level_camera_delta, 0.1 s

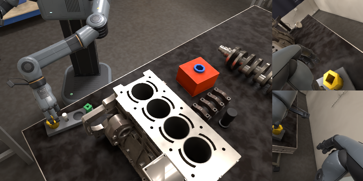R -588 621 618, 0 100 0, 10 0 -100, 96, tips 17 -13 122, 29 106 123, 6 107 125, -18 107 121. L -350 753 477, 2 100 2, -59 -1 81, 68, tips 17 -5 124, 27 -89 125, 6 -89 125, -13 -40 67. Camera 1568, 2 77 63, 100 -3 0

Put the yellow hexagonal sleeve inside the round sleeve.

R501500500500500500500 L491513495499500501501t500501500i500500500m500499500r500500500
